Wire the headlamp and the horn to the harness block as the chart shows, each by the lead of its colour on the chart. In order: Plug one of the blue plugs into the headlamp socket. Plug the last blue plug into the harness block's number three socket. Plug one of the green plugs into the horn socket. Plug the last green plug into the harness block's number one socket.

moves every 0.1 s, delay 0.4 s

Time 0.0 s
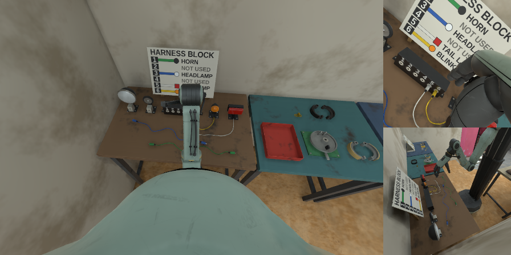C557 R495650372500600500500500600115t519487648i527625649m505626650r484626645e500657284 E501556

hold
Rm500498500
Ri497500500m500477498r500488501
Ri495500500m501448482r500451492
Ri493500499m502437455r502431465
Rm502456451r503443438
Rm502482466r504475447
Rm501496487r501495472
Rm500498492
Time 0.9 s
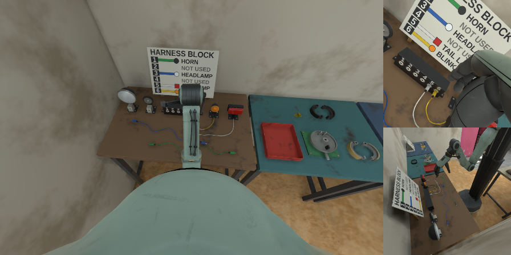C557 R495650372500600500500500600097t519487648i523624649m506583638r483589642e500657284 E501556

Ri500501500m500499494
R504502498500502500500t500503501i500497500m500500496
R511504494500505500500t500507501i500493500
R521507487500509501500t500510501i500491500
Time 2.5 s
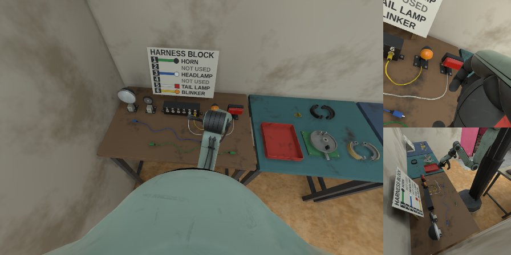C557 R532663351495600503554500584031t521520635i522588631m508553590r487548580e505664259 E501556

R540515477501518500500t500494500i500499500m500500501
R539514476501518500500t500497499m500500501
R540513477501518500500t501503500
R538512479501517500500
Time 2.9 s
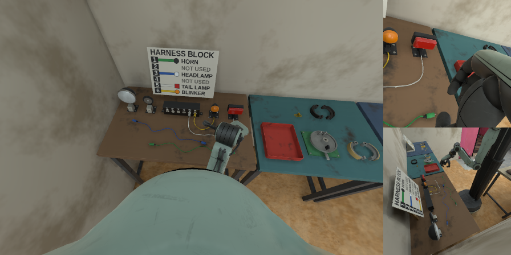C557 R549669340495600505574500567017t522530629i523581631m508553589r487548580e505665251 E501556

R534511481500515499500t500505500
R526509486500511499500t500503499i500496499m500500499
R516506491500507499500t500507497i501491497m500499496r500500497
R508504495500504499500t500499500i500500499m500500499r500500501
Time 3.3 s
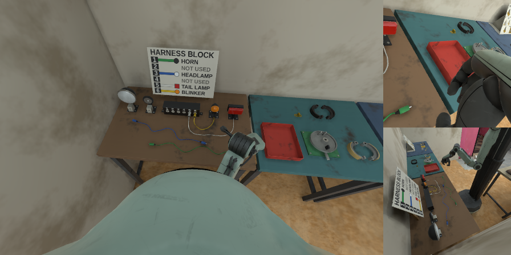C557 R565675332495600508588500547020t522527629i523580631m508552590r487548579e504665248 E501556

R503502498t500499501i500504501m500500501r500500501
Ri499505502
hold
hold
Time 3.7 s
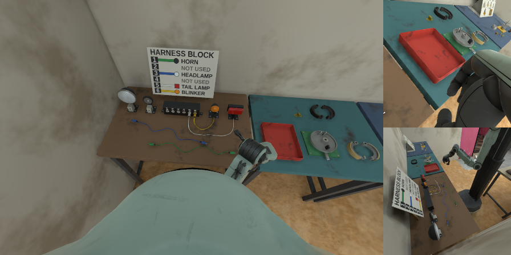C557 R577679325497599510595500531010t522534627i524575629m508552588r487548578e504665248 E501556

hold
Re499496498
Re497492496
R500501500e496488495
Re495486494
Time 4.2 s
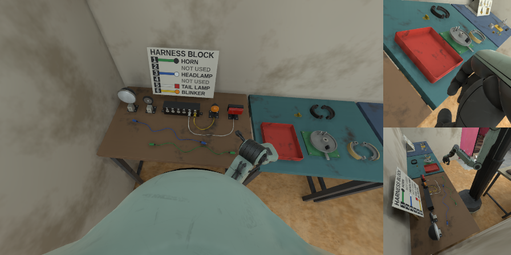C557 R577679325497599510595500530015t522532629i523580631m508552589r487548579e504665247 E501556

Re494483493
Re494481493
Re494480493
Re495481494
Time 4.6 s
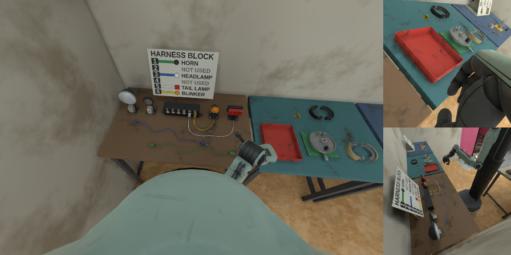C557 R577683325497599510595500530015t522532629i523580631m508552589r487548579e503664246 E501556

Re495481494
Re496483495
Re497485496
R500499500e498488497
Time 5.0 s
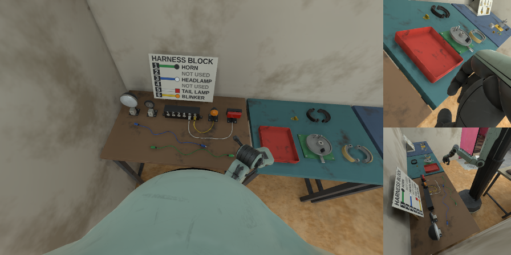C557 R577690325497599510595500530015t522532629i523580631m508552589r487548579e501665243 E501556

Re498491498
hold
hold
hold
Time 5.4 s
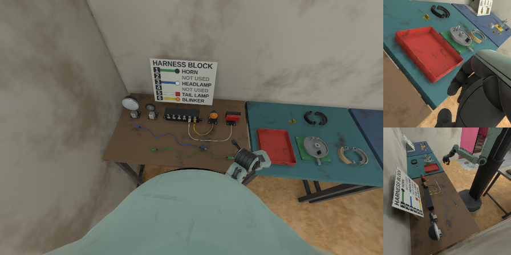C557 R577699325497599510595500530015t522532629i523580631m508552589r487548579e499665241 E501556

hold
hold
B500500504
B500500511
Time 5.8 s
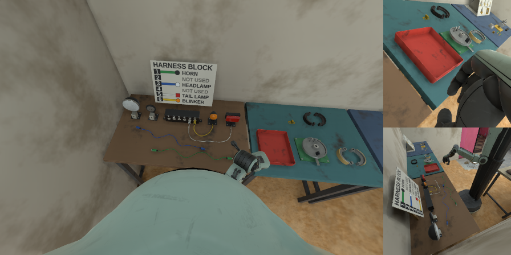C557 R577700325497599510595500530015t522532629i523580631m508552589r487548579e499665241 E501556

B500500519
B500500527
R499500500 B500500534
B500500541
R499499500 B500500546
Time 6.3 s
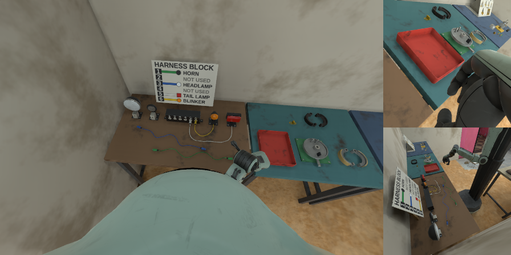C557 R577700325497599510595500530015t522532629i523580631m508552589r487548579e499665241 E501556

B500500552
B500500556
B500500560
R499500501 B500500563
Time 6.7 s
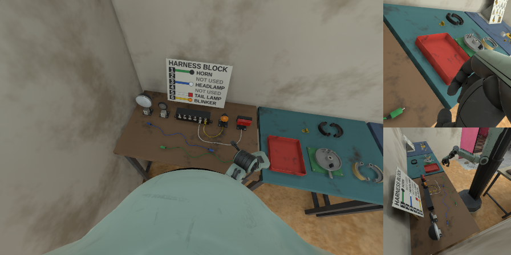C557 R577700325497599510595500530015t522532629i523580631m508552589r487548579e499665241 E501556

B500500565
R500500500 B500500566
B500500566
B500500565
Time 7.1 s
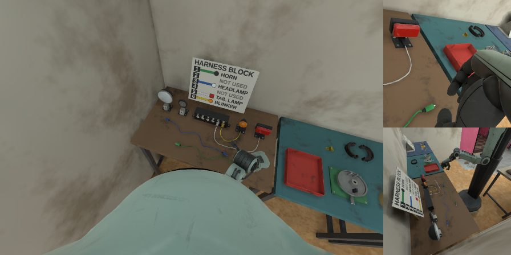C557 R577700325497599510595500530015t522532629i523580631m508552589r487548579e499665241 E501556

B500500563
B500500561
B500500557
B500500553
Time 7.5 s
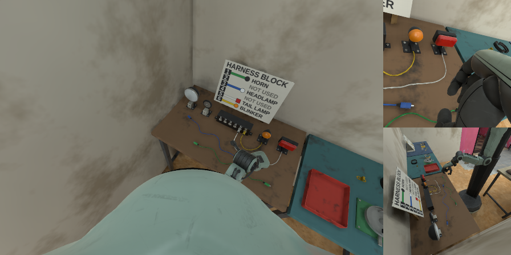C557 R577700325497599510595500530015t522532629i523580631m508552589r487548579e499665241 E501556

B500500548
B500500542
B500500535
B500500528
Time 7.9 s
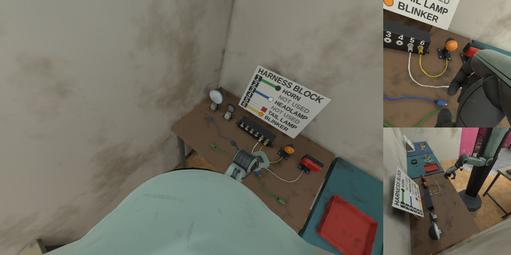C557 R577700325497599510595500530015t522532629i523580631m508552589r487548579e499665241 E501556

R501500499 B500500521
B500500513
B500500506
B505500501
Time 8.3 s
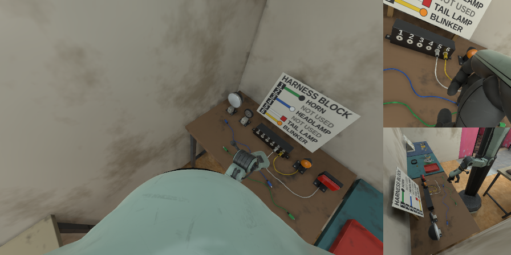C557 R577700325497599510595499530015t522532629i523580631m508552589r487548579e499665241 E501556

B514500500
B524500499
B533500500
B542500500
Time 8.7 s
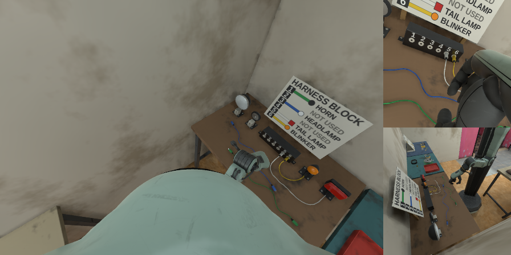C557 R577700325497599510595499530015t522532629i523580631m508552589r487548579e499665241 E501556

B548500500
B553500500
B557500500
B558500500
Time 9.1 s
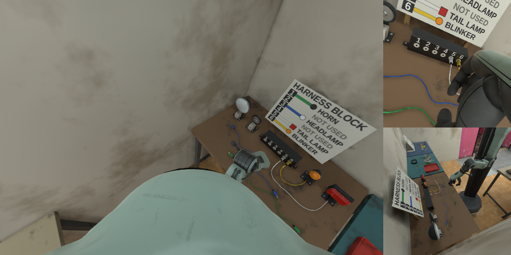C557 R577700325497599510595499530015t522532629i523580631m508552589r487548579e499665244 E501556

B557500500
B555500500
B550500501
B544500501
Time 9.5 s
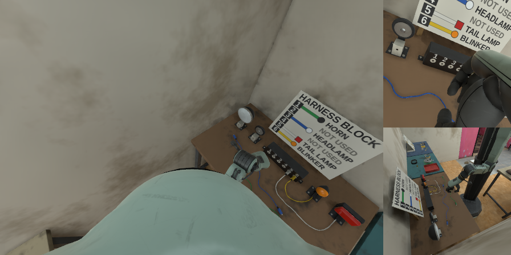C557 R577700325497599510595499530015t522532629i523580631m508552589r487548579e499665241 E501556

B536500500
B527500500
B517500500
hold
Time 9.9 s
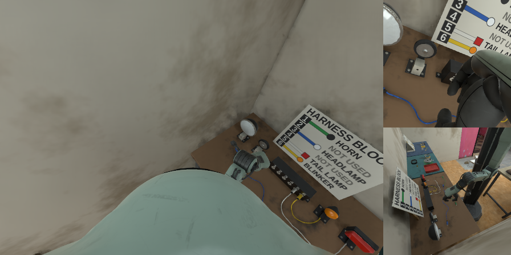C557 R577700324497599510595500530015t522532629i523580631m508552589r487548579e499665242 E501556

hold
hold
hold
hold
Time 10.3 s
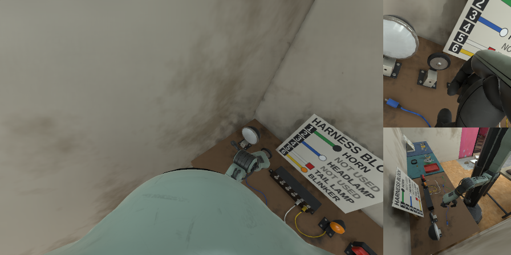C557 R577700324497599510595500530015t522532629i523580631m508552589r487548579e499665240 E501556

hold
hold
hold
E498500
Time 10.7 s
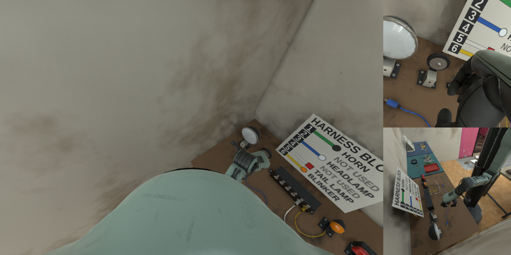C557 R577700325497599510595500530015t522532629i523580631m508552589r487548579e499665241 E501556

E483499
E454496
E420493
E391490
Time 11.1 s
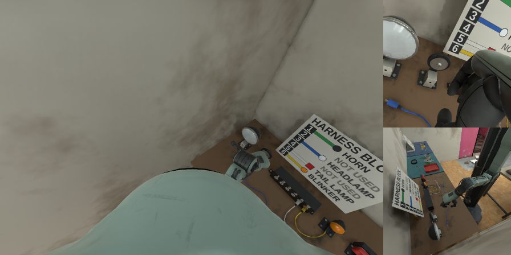C557 R577700325497599510595500530015t522532629i523580631m508552589r487548579e499665241 E501556

E374489
E371489
E383490
E410492
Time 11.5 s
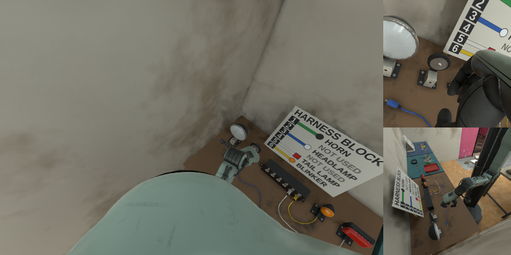C556 R561700335496599509589500545015t522532629i523580631m508552589r487548579e497666240 E491556

E445495
hold
hold
hold
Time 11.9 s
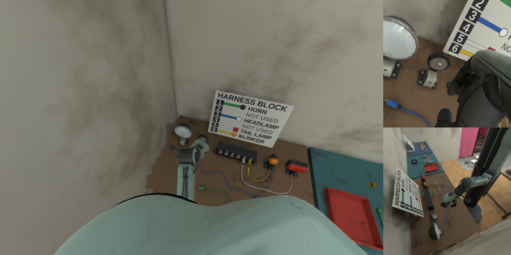C553 R491701350491599505548500588015t522532629i523580631m508552589r487548579e492667236 E457553

hold
hold
hold
R497507502
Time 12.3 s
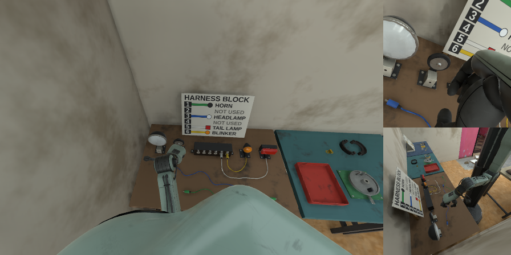C552 R474702348490599504536500593015t522532629i523580631m508552589r487548579e492667234 E449552

R493516504
R486528507
R481537509
R480542510
R481543511
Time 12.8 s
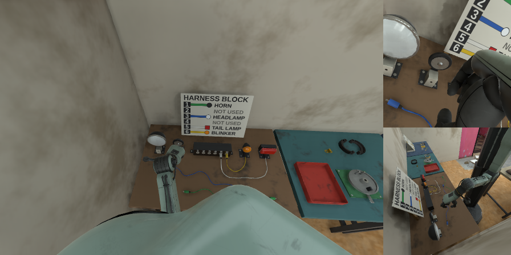C552 R473704348490599504536500593015t522532629i523580631m508552589r487548579e491667235 E449552

R483539511
R485532510
R489523507
R494514504
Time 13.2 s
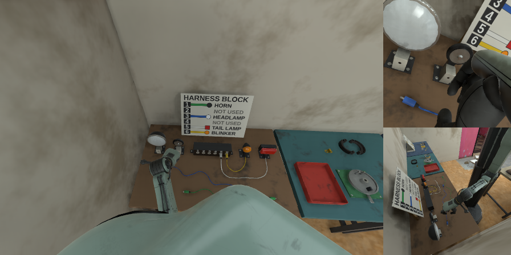C552 R465723353491600503535500594015t522532629i523580631m508552589r487548579e490667239 E449552

R498506501
hold
hold
hold
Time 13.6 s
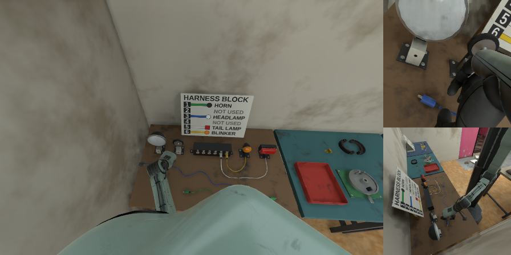C552 R460733356491600504535500593015t522532629i523580631m508552589r487548579e489667243 E449552

R499504503500499500500
R499509505500498500500
R498514507500498500500
R498517507500497500500
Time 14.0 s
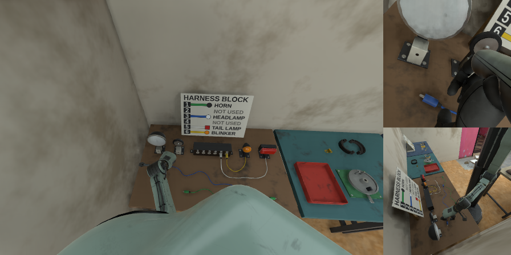C552 R460734356490599504536500593015t522532629i523580631m508552589r487548579e488667244 E449552

R497516505
R497512503
R497507501
R498505500
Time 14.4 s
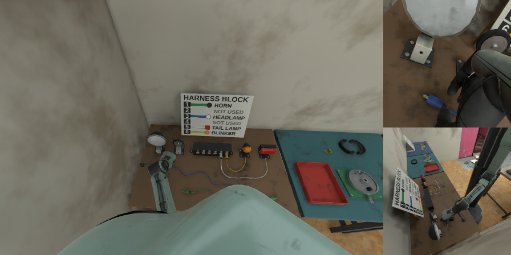C552 R459740359490599503532500595015t522532629i523580631m508552589r487548579e487666247 E449552

hold
hold
hold
R499500500t500503500i501497500
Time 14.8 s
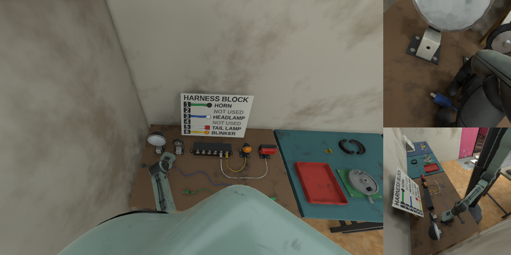C552 R457744359490599503532500595015t522532629i523580631m508552589r487548579e486666249 E449552

R499499500t500505500i501495500
hold
Rt500503500i500495500
Ri500495500
Rt500501500i500495500
Rt500502500i501495500
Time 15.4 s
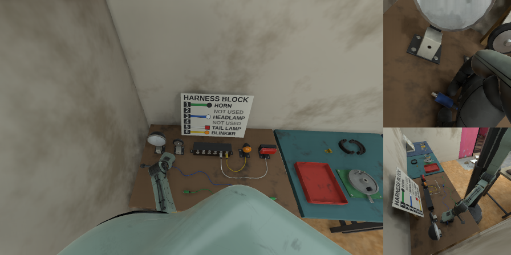C552 R457744359490599504532500595011t522535629i524577631m508552589r487548579e486666249 E449552

Rt500503500i501495500
Rt500499500i500499500
Rt501505497i501495497m500500499r500500499
Rt501511494i502490494m500500496r500500496
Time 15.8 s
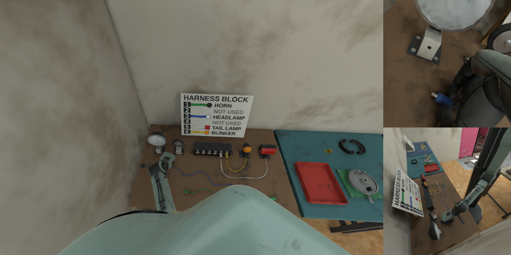C552 R457744360490599504532500595004t522538629i524571631m508552589r487548579e486666249 E449552

Rt502515493i503487492
R500499500m500500496r500500496
R500498500t502515494i501486493m500500496r500500497
R500496500m500500496r500500497
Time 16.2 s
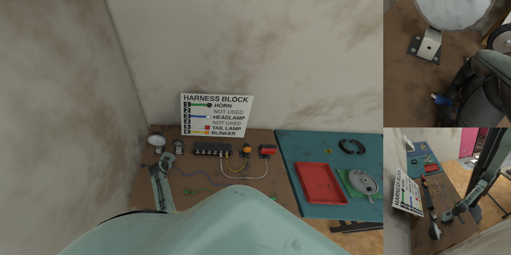C552 R457744360490599504532500595002t523539628i525568630m508552589r487548579e486666249 E449552

R500494500m500500496r500501497
R500492500m500500496r500501497
R500489500
R500489500i503486491m500501497r500501497
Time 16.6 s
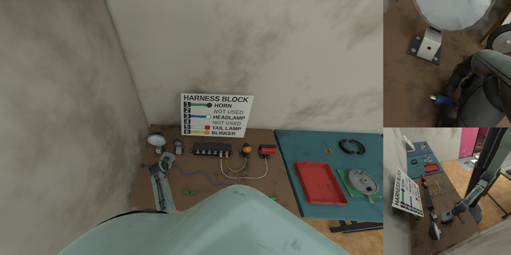C552 R457743360490599504532500595000t522541628i527567630m508552584r487548574e486666249 E449552

R500490500
R500493500
R500495501m500501499r499502499
hold
